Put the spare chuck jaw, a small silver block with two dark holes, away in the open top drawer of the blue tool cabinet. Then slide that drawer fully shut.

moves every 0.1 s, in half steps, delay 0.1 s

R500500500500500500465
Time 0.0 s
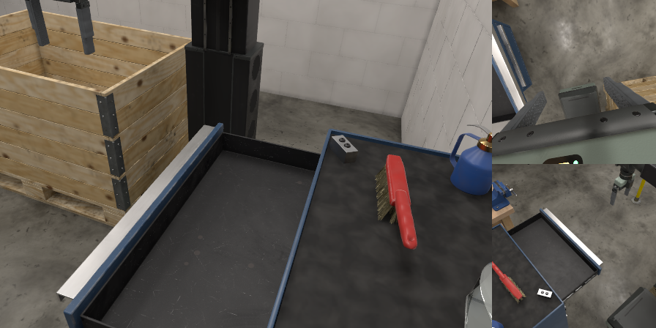C536 R402578462500600500405500532110e413510484

R518500497500498500500
R544500494500494500500
R573500488500492500500
R595500486500490500500
R608500484500488500500
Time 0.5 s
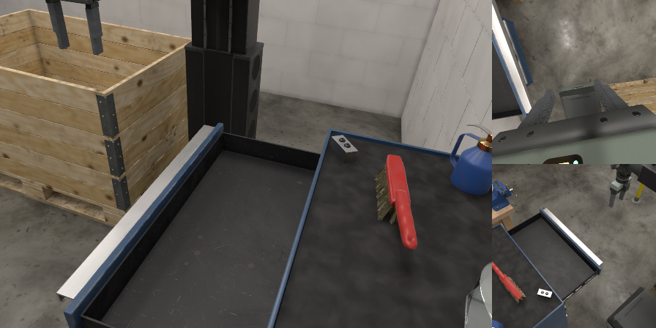C536 R413578460499600500404499528075e420510484

R611500483499488497500
R611500483499488497500
R610500485501486498500
R611500483501486498500
R611500483499488497500
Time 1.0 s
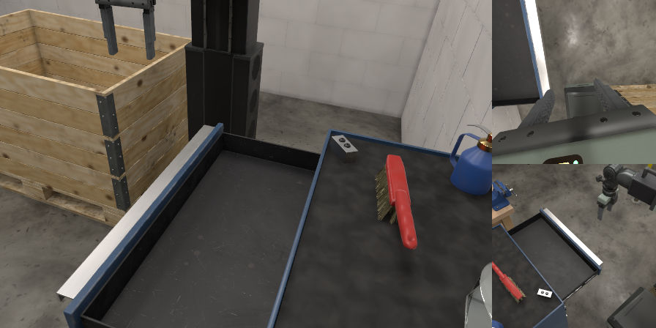C536 R443578456499600501401499516075e445510481

R609500482498488499500
R610500485498488499500
R611500483501488498500
R609500482501488498500
R609500482499488497500
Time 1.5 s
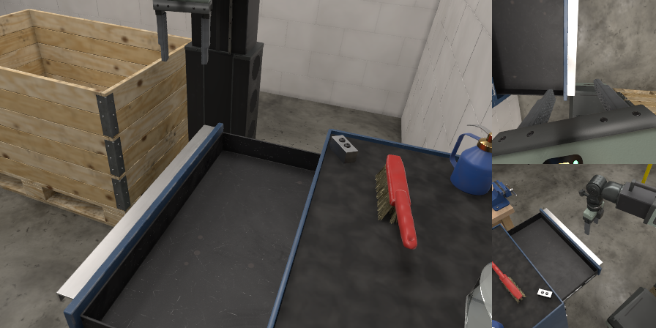C536 R472578452499600500400499505075e470510477

R611500483499486497500
R611500483499486497500
R609500482500488500500
R608500484500488500500
R610500485499488497500
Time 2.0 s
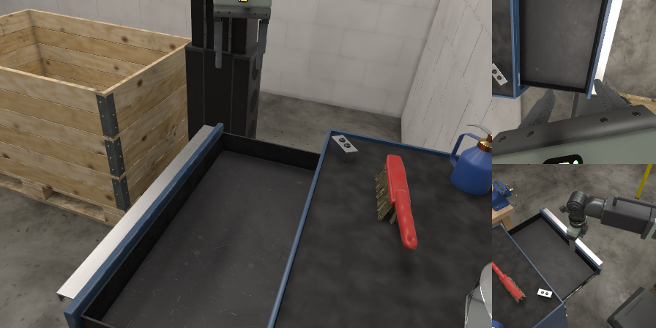C536 R501578447499600500400499494075e494510472

R611500483499488497500
R609500482499488497500
R609500482501486498500
R611500483501486498500
R611500483498488499500
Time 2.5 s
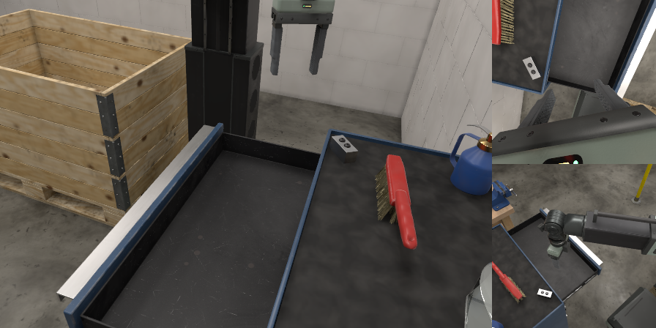C536 R531578443499600501402500482075e520510466

R610500485498488499500
R603500485499488497500
R594500485499490497500
R576500487500492500500
R556500492500494500500
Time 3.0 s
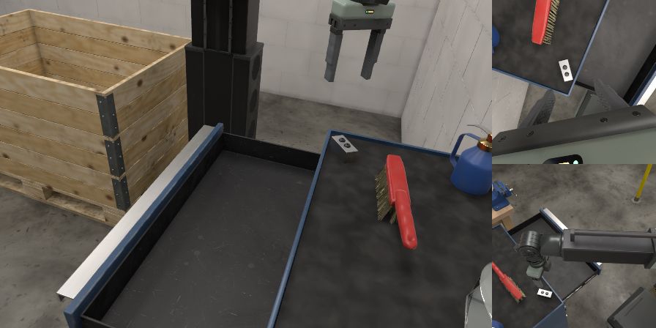C536 R558578439500600500404500472075e545510461

R531500495499496497500
hold
R500500500
R500500500500500500500
hold
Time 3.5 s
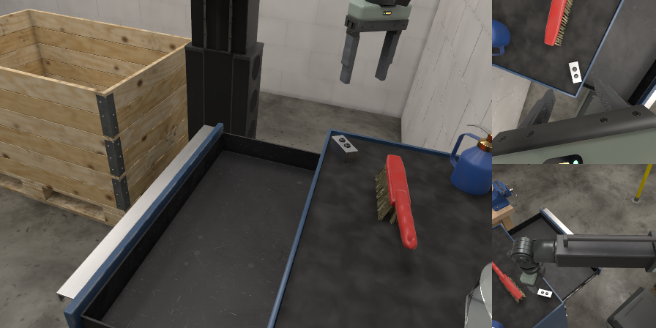C536 R564578438500600500405500469075e552510460

R500504500
R500514500e500514500
R500528500e500528500
R500540500e500538500
R500552500e500544500
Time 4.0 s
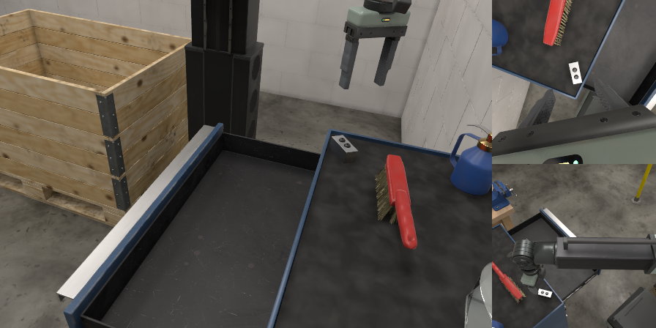C536 R564582438500600500405500469075e552513460

R500558500e500546500
R500558500e500546500
R500558500e500544500
R500558500e500544500
R500556500e500544500
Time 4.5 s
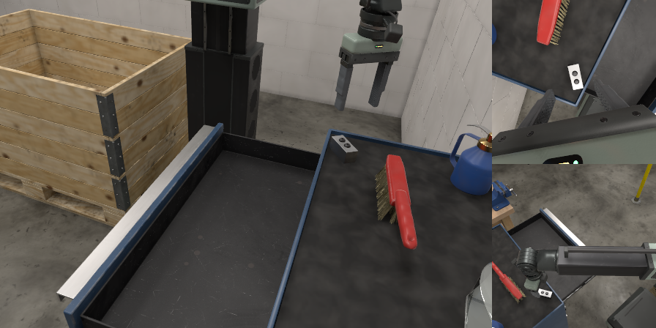C536 R564594438500600500405500469075e552526460

R500558500e500544500
R500556500e500544500
R500558500e500544500
R500556500e500544500
R500548500e500544500
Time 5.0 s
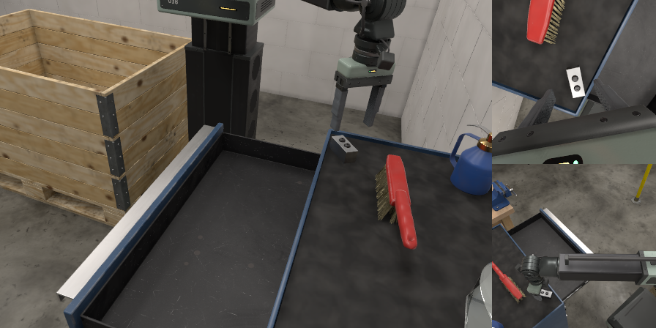C536 R564607438500600500405500469075e552538460

R500536500e500536500
hold
hold
hold
hold
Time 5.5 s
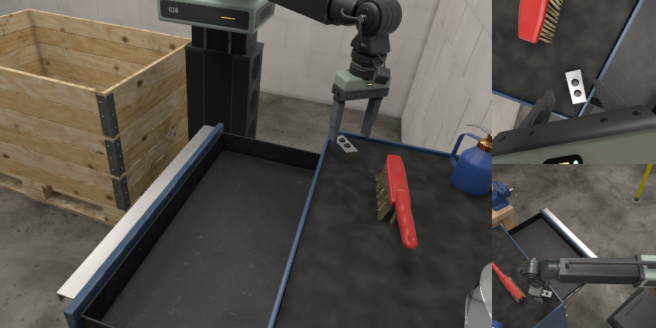C536 R564612438500600500405500469075e552546460

hold
R500504500
R500518500e500518500
R500534500e500534500
R500542500e500542500
R500538500e500540500
